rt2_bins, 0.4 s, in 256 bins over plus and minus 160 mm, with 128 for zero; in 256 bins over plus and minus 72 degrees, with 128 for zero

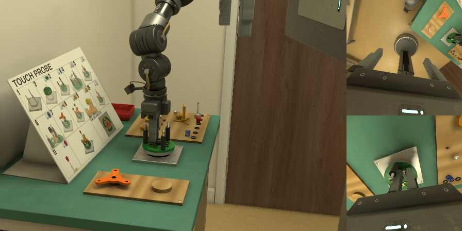R 438 -333 45, 0 0 -100, -43 -90 0, 13. L 366 128 452, 0 0 -100, 0 -100 0, 110. Camera 638 967 592, -18 -92 -34, -98 18 3

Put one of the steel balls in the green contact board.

0 128 128 128 128 128 128 191 128 128 128 128 128 128 0
